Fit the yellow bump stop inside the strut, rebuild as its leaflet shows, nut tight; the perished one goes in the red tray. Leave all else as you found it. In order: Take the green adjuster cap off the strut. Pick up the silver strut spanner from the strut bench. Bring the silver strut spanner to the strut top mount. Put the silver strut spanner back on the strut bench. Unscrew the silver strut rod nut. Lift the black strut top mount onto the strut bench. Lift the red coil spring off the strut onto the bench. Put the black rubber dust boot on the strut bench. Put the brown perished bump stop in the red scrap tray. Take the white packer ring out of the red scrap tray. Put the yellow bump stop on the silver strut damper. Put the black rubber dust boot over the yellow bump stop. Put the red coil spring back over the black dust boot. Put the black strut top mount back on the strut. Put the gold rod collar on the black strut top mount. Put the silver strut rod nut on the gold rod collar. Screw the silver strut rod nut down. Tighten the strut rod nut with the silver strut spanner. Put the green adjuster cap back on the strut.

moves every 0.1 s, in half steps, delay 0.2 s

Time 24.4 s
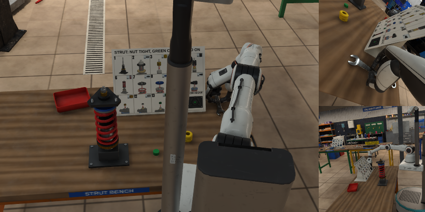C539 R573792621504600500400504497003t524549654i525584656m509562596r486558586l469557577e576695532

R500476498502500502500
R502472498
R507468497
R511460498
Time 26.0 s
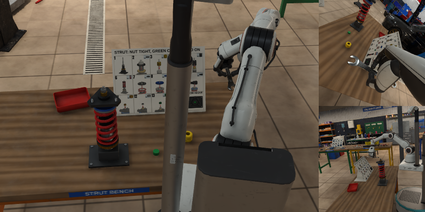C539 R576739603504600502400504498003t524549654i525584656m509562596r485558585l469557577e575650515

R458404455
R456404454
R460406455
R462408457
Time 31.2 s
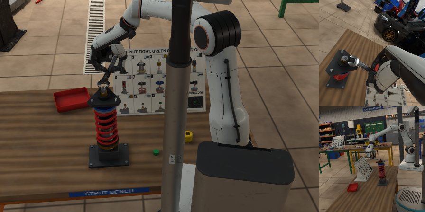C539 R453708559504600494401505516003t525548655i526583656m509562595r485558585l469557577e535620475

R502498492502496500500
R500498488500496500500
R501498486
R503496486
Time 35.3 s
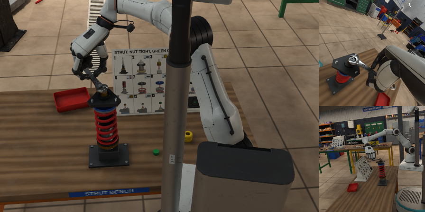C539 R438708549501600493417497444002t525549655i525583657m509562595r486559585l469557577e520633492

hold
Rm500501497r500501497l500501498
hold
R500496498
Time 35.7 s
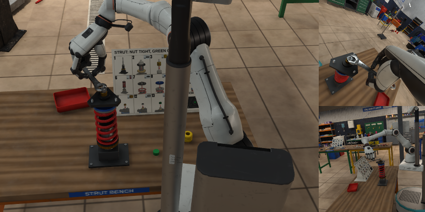C539 R437708550501600493417497444003t526549655i526583657m509563591r486560582l469558574e519634493

R495496505
R487496512
R485498515
R487498516
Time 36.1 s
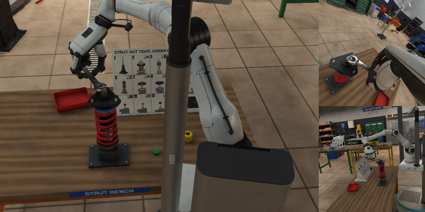C539 R436708551501600493417497444003t526549655i526583657m509564590r486561580l469559573e519634494

R492496507
hold
hold
hold
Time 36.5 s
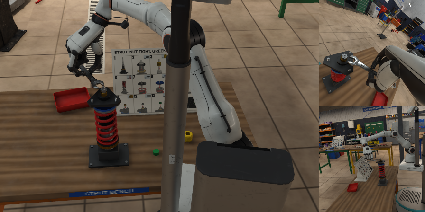C539 R433708554501600493417497444003t525549655i526584657m509564590r486561580l469559573e517638497

hold
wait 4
R502480500
R505462505
R515444515500504500500
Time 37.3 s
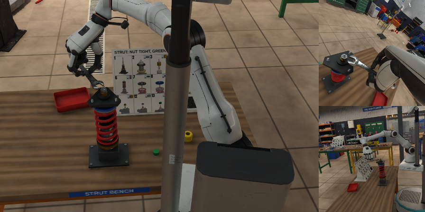C539 R433708554501600493417497444003t525549655i526584657m509564590r486561580l469559573e517638497

R530440523500506500500
R565460524502510500500
R596486522502514498500
R612498523500516498500
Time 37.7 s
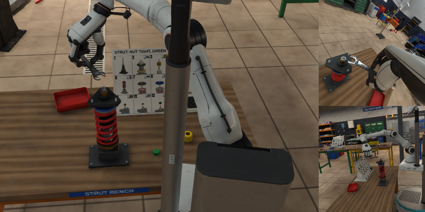C539 R436697557500600494416497446003t525549655i526584657m509564590r486561580l469559573e518638498

R608502520500516498500
R608506520502516498500
R607506518502516498500
R608508520501514496500t499506498i501493496m500500499r499501499l500500499
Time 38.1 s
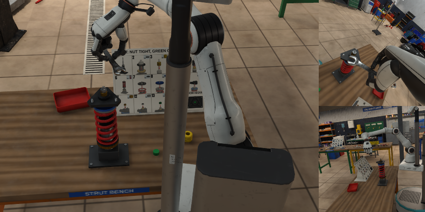C539 R457697562500600495410498456003t525549655i525584657m509564590r486561580l469559573e530629492

R611512525501514496500
R611518525501512496500
R611522525501512496500
R609522525501510496500
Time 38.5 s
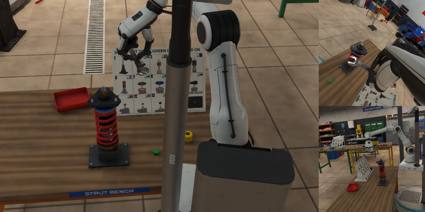C539 R481699567500600496406498467003t524549655i525583657m509564589r485561579l468559572e539625487

R605522524500510498500
R605524526500510498500
R605528526501508496500
R605528524501508496500
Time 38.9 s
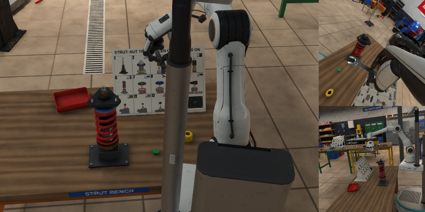C539 R504704573500600497403499475003t524549655i525583657m509564589r485561579l468559572e547624487

R608526520501510496500
R608526520502510498500
R607528524502510498500
R607528526501510496500
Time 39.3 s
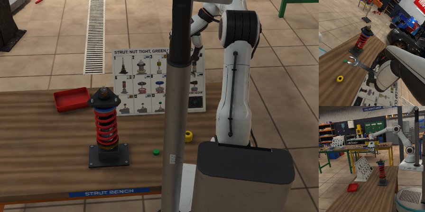C539 R527710579501600497402500482003t524549655i525583657m509564589r485561579l468559572e553626491

R601526527501510496500
R600530529503510496500
R597536533503508496500
R590546537500506498500
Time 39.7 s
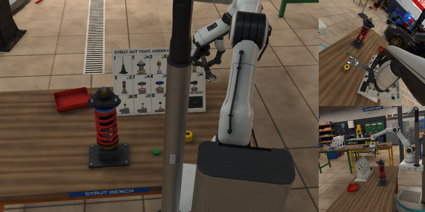C539 R547716584501600498401500489003t524549655i525583657m509564589r485561579l468559572e561630496

R578554545500506498500
R567566553
R550574555503502496500
R531582558
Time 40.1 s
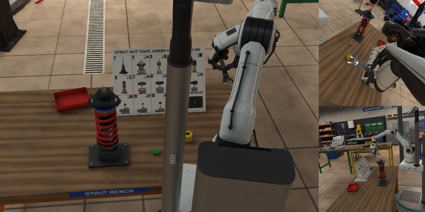C539 R570727593501600498400501496003t524549655i525583657m509564589r485561579l468559572e571639506

R518586561
R507592557
R499596553
R491600551
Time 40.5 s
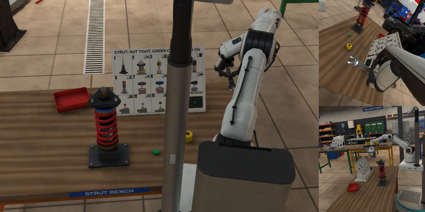C539 R578744606501600497400501497003t524549655i525583657m509564589r485561579l468559572e577657519

R485598550
R481594543
R481590533
R478574518
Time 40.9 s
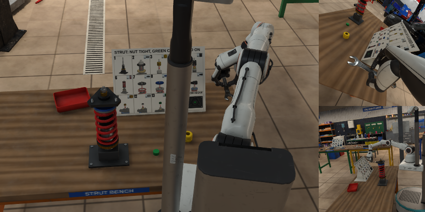C539 R578763615502600497400502497003t524549655i525583657m509564589r485561579l468559572e578681529

R478558506
R484542501
R492532500
R498526502
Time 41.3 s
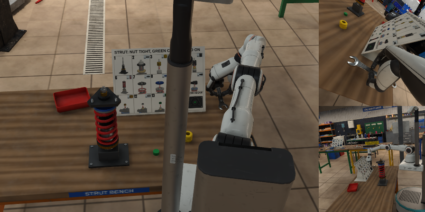C539 R574783621502600497400502497003t524549655i525583657m509564589r485561579l468559572e577697532

R500524500t500504498i501495497
R500514498t500501499i500498499
Rt500499500i500501500
Rt500499500i500502500
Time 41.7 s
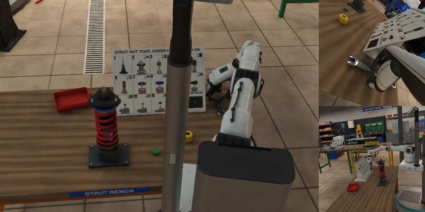C539 R573790621502600498400502496003t524549655i525583657m509564589r485561579l468559572e576701532

R498498498t500498500i500503500
Rt500497500i499504500m500500501r500500501l500500501
Rt500493500i499507500m500499507r500500504l500499502
Rt500495500m500499508r500497508l501497507
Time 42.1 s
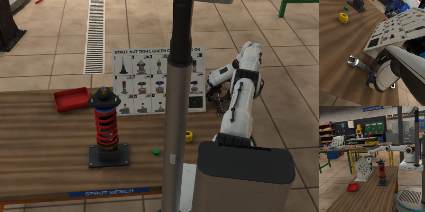C539 R573790621502600499400502496005t524548655i525585657m509564589r485561579l468559572e576701532

Rm500500508r500498505l501498505
Rt500499499m500500508r500497508l502498507
Rm500499507r500498507l501499506
Rm500498506l501499506
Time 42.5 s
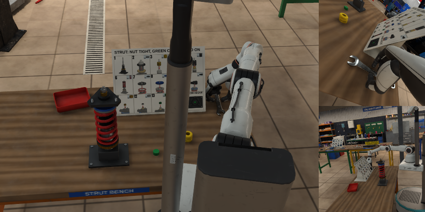C539 R573790621502600499400502496014t524542655i524592657m509563597r485559586l469557578e576700532

Rm500500503l501500503
Rm500500502r500500501
hold
hold
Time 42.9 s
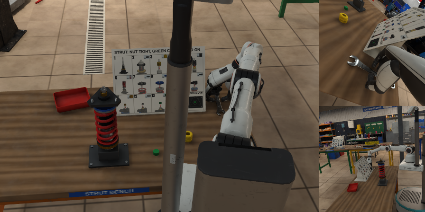C539 R573791621502600499400502496014t524541654i524592657m509562605r485557593l470555584e576700532

hold
hold
R498498498
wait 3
R500480498
R502460498
R515436499
R526426495
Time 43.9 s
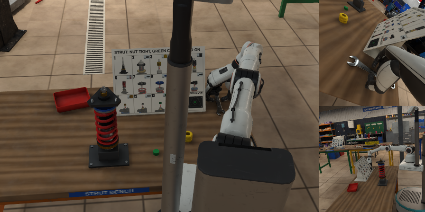C539 R572790621502600498400502496014t524541654i524592657m509562605r486557593l470556584e576699532

R524418484
R514414470
R509408459
R504406452
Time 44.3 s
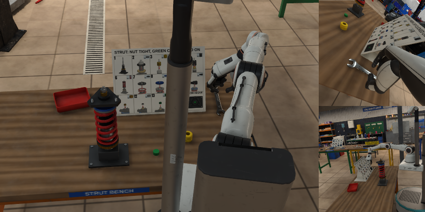C539 R577775620502600499400502497014t524541654i524592657m509562605r486557594l470556584e578689531

R507404448498502502500
R511402447
R515402448496504501500
R515406446496508501500
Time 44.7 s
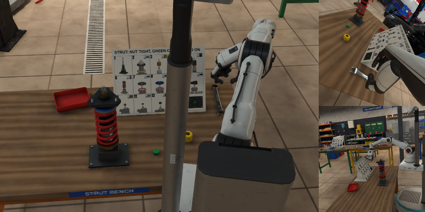C539 R578755611502600500400502497014t524541654i524592657m509562605r486557594l470556584e577665523

R518412442495512503500
R517416440495514503500
R517416436495514503500
R516416434495514505500
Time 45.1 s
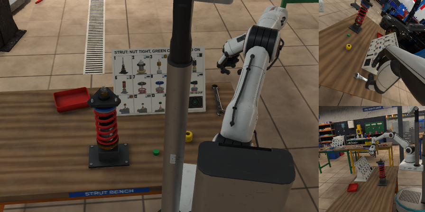C539 R581735600501600499400501503014t524541654i524592657m509562605r486557594l470556584e577647511

R518414432495516505500
R518414434495516503500
R516410434495514503500
R517412436495514503500
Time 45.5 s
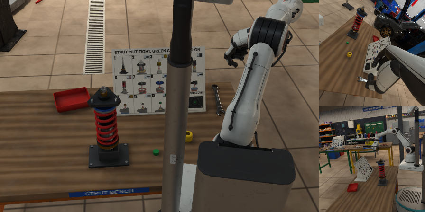C539 R585717586498600498401498514014t524541654i524592657m509562605r486557594l470556584e576634497

R517416438493514503500
R518420442493514503500
R514434452495512503500
R509454465497508504500
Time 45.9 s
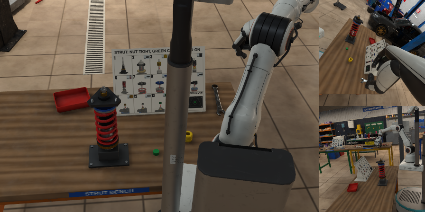C539 R588699573496600497403497525014t524541654i524592657m509562605r486557594l470556584e572625483

R506474479496504501500
R502488490
hold
hold
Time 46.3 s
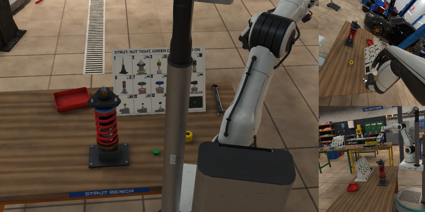C539 R591688565494600497405495531014t524541654i524592657m509562605r486557594l470556584e570621476

hold
Rt501499502i500502503m500500501
Rt501489513i498515514m499502517
Rt500473522i500534521m497523551
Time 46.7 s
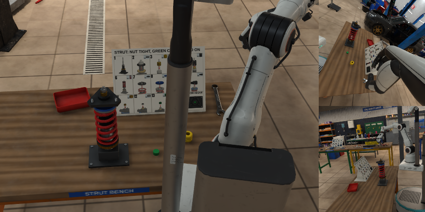C539 R591688565494600495405496531014t524541654i524592657m509562605r486557594l470556584e571622477

Rt500455519i505547515m499565567
Rt498457508i506536505m500579551
Rt497472499i509519499m502556519
Rt497487497i506507499m502529501
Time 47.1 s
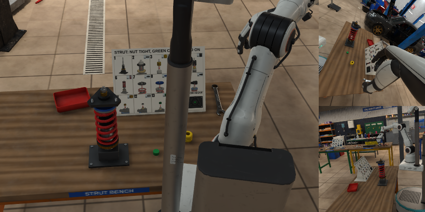C539 R591688565494600495405496531094t524504678i526636679m506603670r486557594l470556584e571622477

Rm501512499
hold
hold
hold
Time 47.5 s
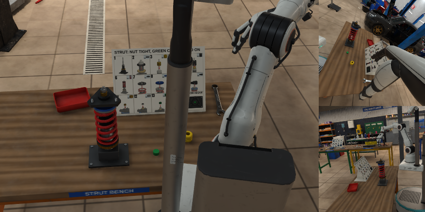C539 R591688565494600495405496531136t521484675i533647678m509648678r486557594l470556584e571622477

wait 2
B499503500
B497509500
B494517500
B491524500
B488531500
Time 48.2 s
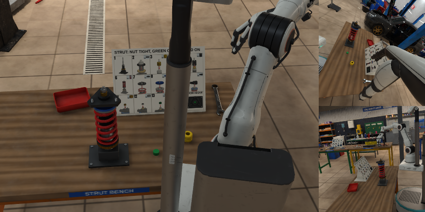C539 R589688564494600495405496531136t521484675i533647678m509649678r486557594l470556584e569622476

B486538500
B484544500
B482549500
B480554501
